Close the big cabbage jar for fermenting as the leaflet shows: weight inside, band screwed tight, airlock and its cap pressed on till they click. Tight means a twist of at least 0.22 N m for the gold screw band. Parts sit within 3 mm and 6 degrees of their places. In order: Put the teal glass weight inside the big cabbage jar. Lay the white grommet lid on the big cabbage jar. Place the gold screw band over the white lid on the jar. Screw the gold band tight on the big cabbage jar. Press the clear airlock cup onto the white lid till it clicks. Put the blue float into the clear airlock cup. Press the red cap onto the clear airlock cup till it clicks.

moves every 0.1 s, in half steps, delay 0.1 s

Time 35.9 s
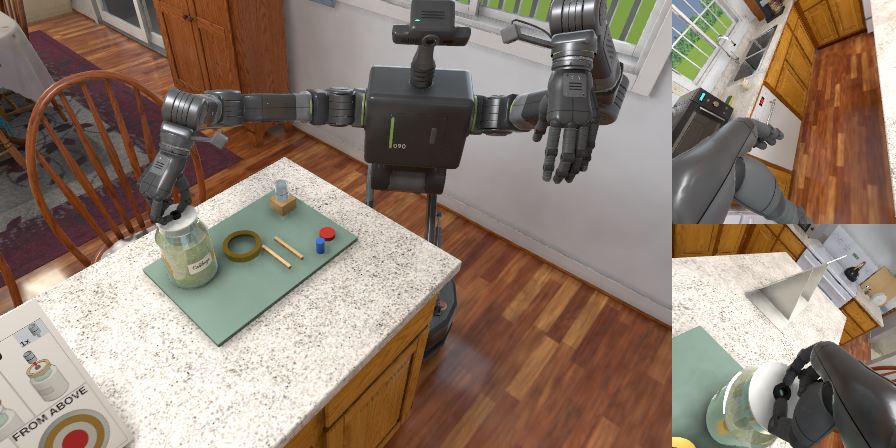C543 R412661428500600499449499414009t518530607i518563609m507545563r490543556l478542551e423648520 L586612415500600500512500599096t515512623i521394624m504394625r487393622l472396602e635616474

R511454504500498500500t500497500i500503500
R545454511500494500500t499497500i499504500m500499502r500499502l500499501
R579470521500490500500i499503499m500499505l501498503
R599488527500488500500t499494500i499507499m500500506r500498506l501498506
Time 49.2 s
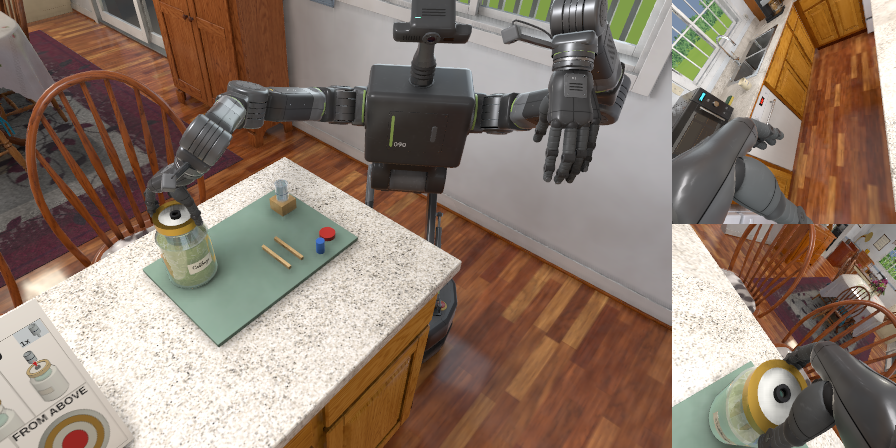C543 R413660428500600500408500539086t514496625i523598626m505597625r490541557l479540552e445632495 L586612415500600500512500599096t515512623i521394624m504394625r487393622l472396602e635616474

hold
R500496502500502500500i499485502r499501499
hold
hold
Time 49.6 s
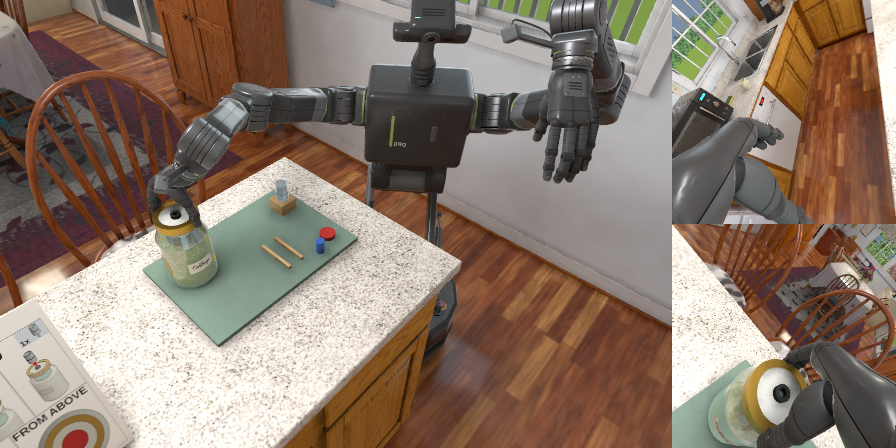C543 R413660428500600500409500541086t515496625i523598626m506597626r490542556l478542551e446632494 L586612415500600500512500599096t515512623i521394624m504394625r487393622l472396602e635616474

hold
R500496502500498500500t502514502i499493501m500494500
Rt501500500i500499500m500499500
Rt500499500i500501500m500501500
Rt500499500i500502500m500502500
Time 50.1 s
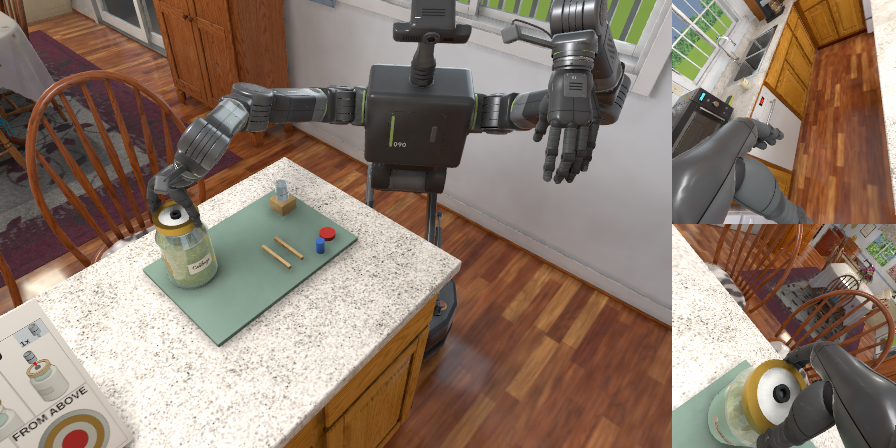C543 R413659428500600500409500540088t515495625i523598626m505597626r490542556l478542551e446632494 L586612415500600500512500599096t515512623i521394624m504394625r487393622l472396602e635616474

Rt500499500i500502500m500503500
R502496500500492500500t500499500i500503500m500503500
R502490500500458500500t501496499i500505499m501507500r500500503l501498502
R502482502500422500500t501496499r500499504l501497503
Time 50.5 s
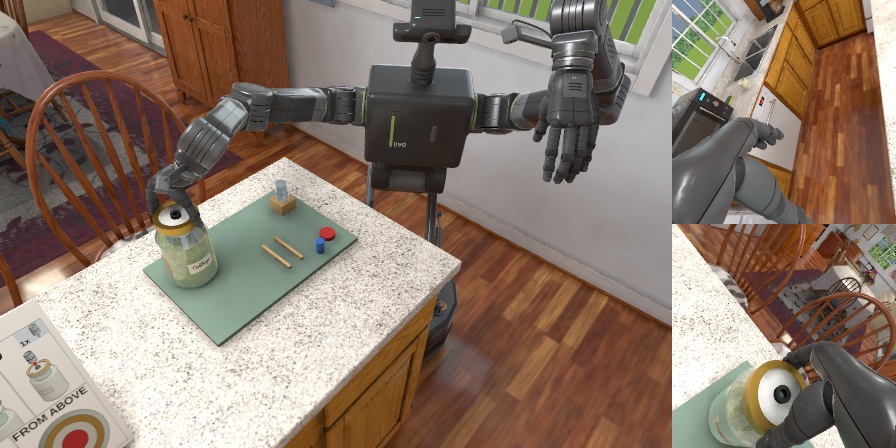C543 R413659428500600500407500536095t514492624i523602625m505601626r490542556l478542551e446632494 L586612415500600500512500599096t515512623i521394624m504394625r487393622l472396602e635616474

R501480506498398500500r501497505l500498505
R501482504498388500500i501501500r500499506
R502492502500384500500l500500502e442524582
R502502500500382500500r500501503l501500502e452528574
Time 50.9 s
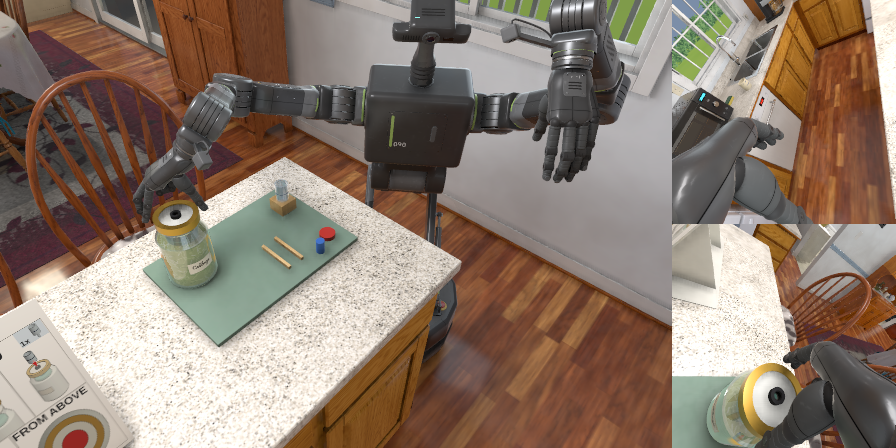C543 R413656428499600500411500455096t515488623i524604625m506606626r490540564l478539556e429634514 L586612415500600500512500599096t515512623i521394624m504394625r487393622l472396602e635616474

R502512500500382498500r500500502
R502518500500382498500t500501500i500499500m500499499r500500502l501500503
R502514502498414500500t500506502i500494501m500494500
R502504502496460499500t500511501i500490500m500488500l500500502
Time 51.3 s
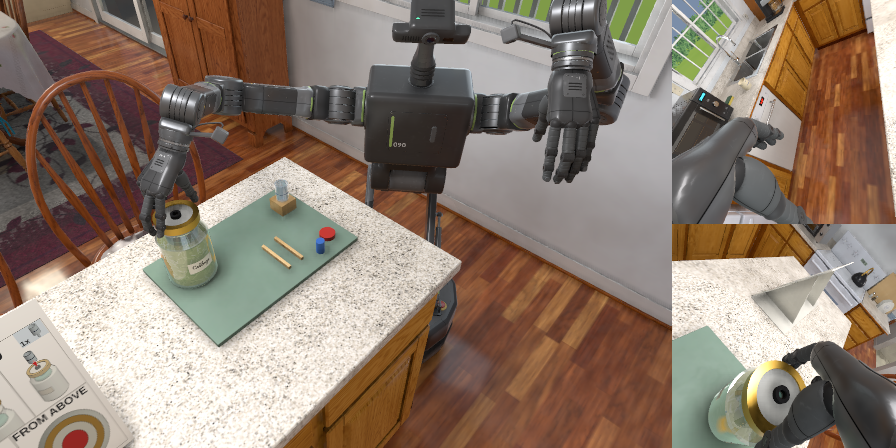C543 R412659428499600500467500406096t515489623i524602626m506604625r490540566l479539559e423641523 L586612415500600500512500599096t515512623i521394624m504394625r487393622l472396602e635616474

Rt500508501i500502499
Rt500501500m500495500
R504498503500526500500t500506502i500500501
R502498502502562500500t501517503i500492502m500492500r500500497l500500498
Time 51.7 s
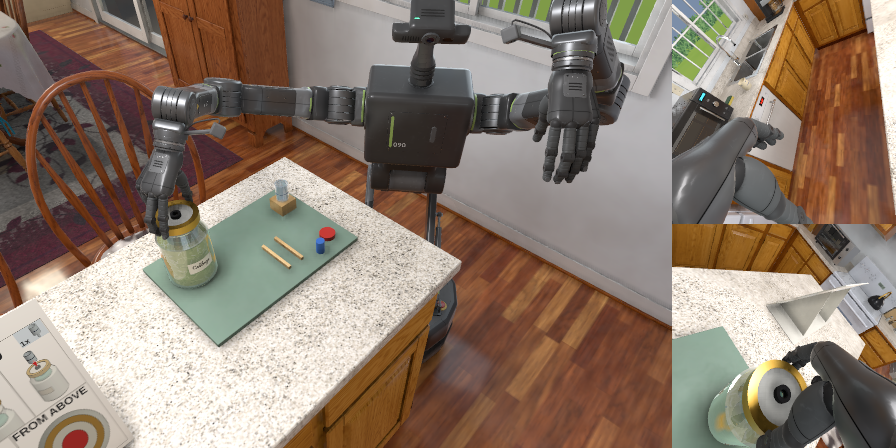C543 R412659428500600500465499406092t515494624i524603625m506598625r490540566l479539560e423642524 L586612415500600500512500599096t515512623i521394624m504394625r487393622l472396602e635616474

R504498501500588500500t501528502i499485503m500487500l501500497
R502498500500596500500t501528501m500485499r500500497
R502498500500598500500t502527501r500500497l501501497
R502498500500598500500r500500497e541466439
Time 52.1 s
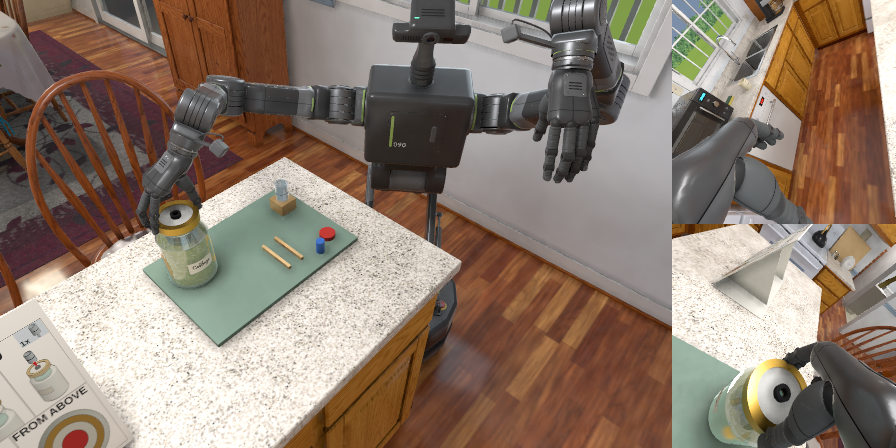C543 R413660428500600500416500446087t514496625i524599626m506597625r490540563l479539557e427637517 L586612415500600500512500599096t515512623i521394624m504394625r487393622l472396602e635616474

R502498500500598500500m500486500l500500498
R500498500502596500500r500500497l500500498
R500498500502596500500
R502498500502596500500r500501497l500501498
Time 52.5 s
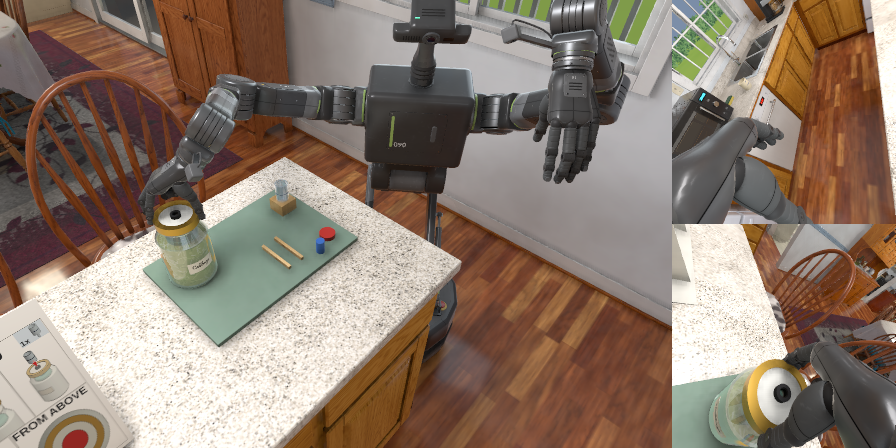C543 R413660428500600500401500511086t514496625i524599626m506597625r490540559l479540554e438632502 L586612415500600500512500599096t515512623i521394624m504394625r487393622l472396602e635616474

R502498502500570500500
R502498502500534500500
Rt504527502m500485500r500501498l500501498
hold
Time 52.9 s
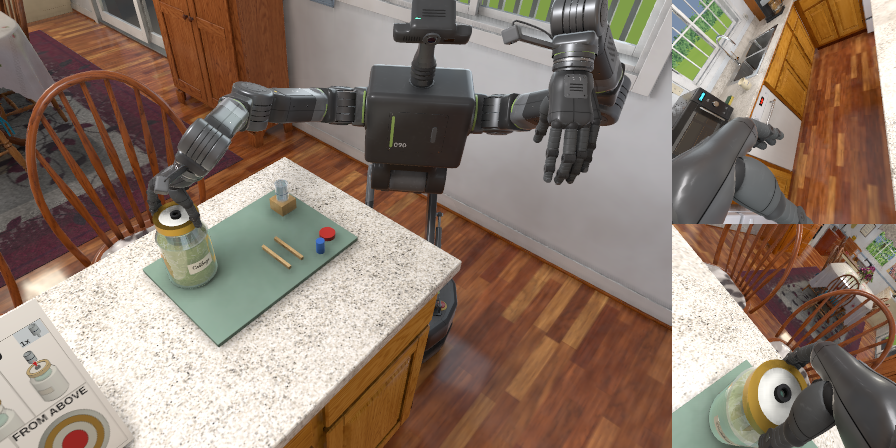C543 R413660428499600500409500541086t514497625i523599626m506597625r490541557l478541552e446632494 L586612415500600500512500599096t515512623i521394624m504394625r487393622l472396602e635616474

hold
Rt502518502i500493501m500491500
R500498502500498500500t500504500i500498500m500498500r500500501l500500501
Rt500499500i500501500m500501500
Rt500499500i500502500m500502500
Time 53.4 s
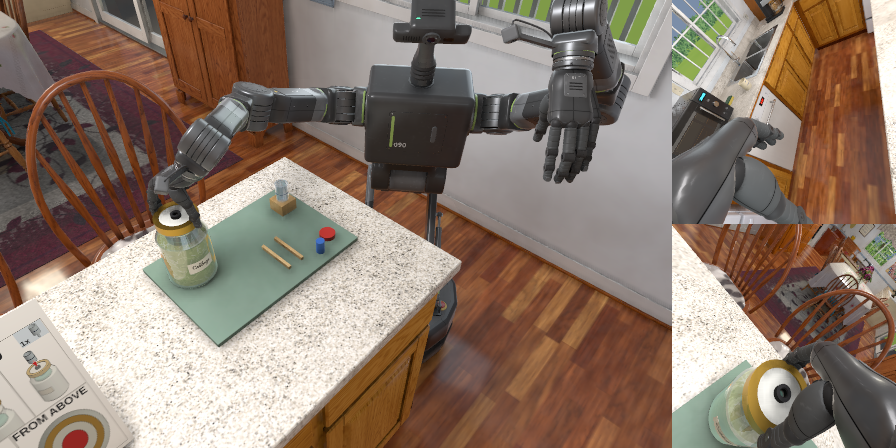C543 R413660428499600500409499541088t514495624i523599626m505597625r490542557l478541551e446632494 L586612415500600500512500599096t515512623i521394624m504394625r487393622l472396602e635616474

Rt500499500i500502500m500502500
R502496502500492498500t500499500i500502500m500503500
R502490502500458498500t500496499i500503499m501507500r500500502l500500501
R502482502500422500500t501495499i500503499r500498503l500500503
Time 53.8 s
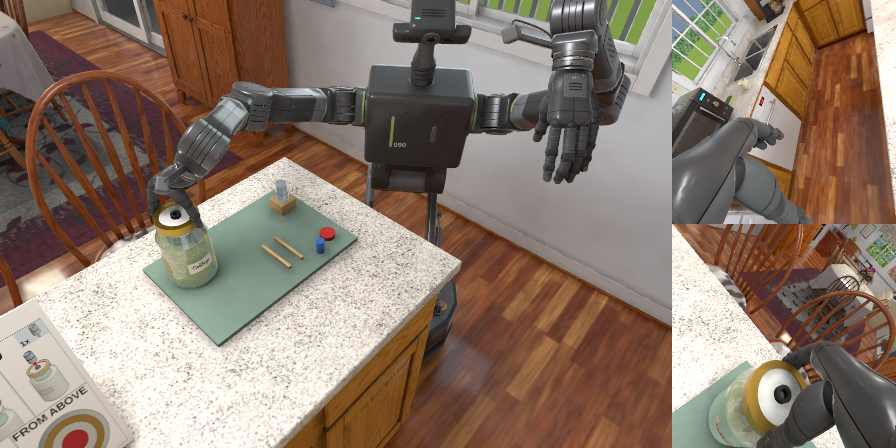C543 R413660428500600500407500536095t514492624i523602625m505600625r490541557l478541552e443632497 L586612415500600500512500599096t515512623i521394624m504394625r487393622l472396602e635616474

R501478504500398500500i500503499r500499506l501498505
R502482502500388500500l500499503
R502492502500384498500r500499503
R502502500500382498500r500500502l500500502
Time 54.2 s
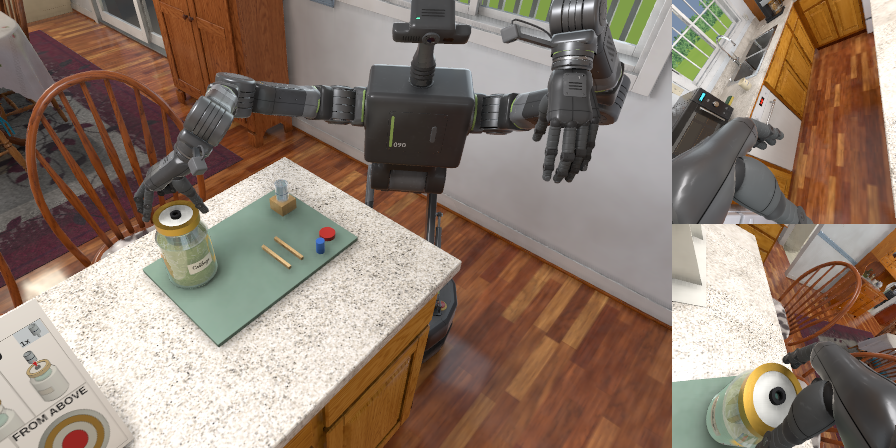C543 R413656428500600501406500465096t515487623i523605625m506606625r490540563l478540556e430634514 L586612415500600500512500599096t515512623i521394624m504394625r487393622l472396602e635616474

R502512500498380500500r500500502
R502518500498382500500t500501501i500499501m500499500r500501502l501499503
R502512502498416500500t500507502i500493501m500494500
R500504502498460500500t500512502i500489501m500488500
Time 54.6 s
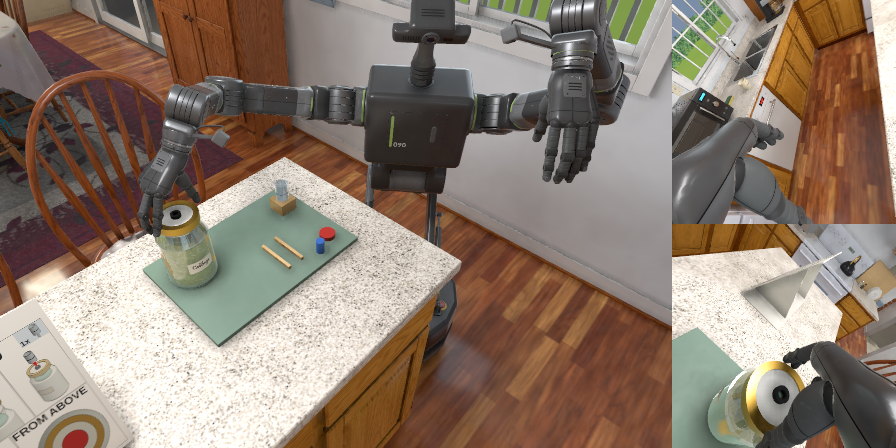C543 R412659428499600501462500408096t515488623i523604625m506605625r491540565l479539559e423642523 L586612415500600500512500599096t515512623i521394624m504394625r487393622l472396602e635616474

R504498501498488498500t500508501i500494500m500489500
R504498501500500498500t500501500i500501500m500495500
R504498503500532500500t500507502i500496501m500498500e504486501
R503498505500574500500t501518503i500491502m500493500r499500498l500500498
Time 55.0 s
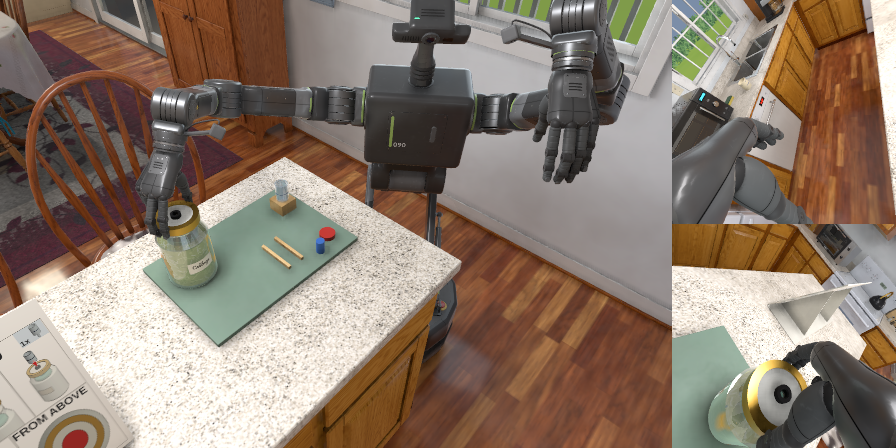C543 R412660428500600500471500404090t514493624i523599625m506598625r491540566l479539559e423642523 L586612415500600500512500599096t515512623i521394624m504394625r487393622l472396602e635616474

R504496503500602500500t502529503i500486502m500488500r499500497
R502498500500612500500t502528502i499485502m500486500l501500497
R502498500500612502500m500485500r500500497l501501497
R502498500500612502500r500500497
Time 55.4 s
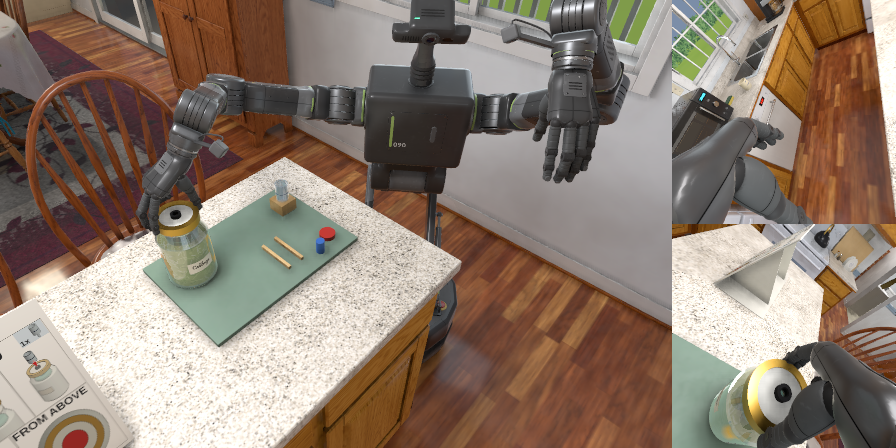C543 R413660428501600500415500447087t514496625i524598626m506598625r490540563l479539557e429636515 L586612415500600500512500599096t515512623i521394624m504394625r487393622l472396602e635616474

R502498500500582502500l501501498
R502496500502540502500r500501497l500500498
hold
R500496502500500500500t504527502r500501497l500500498
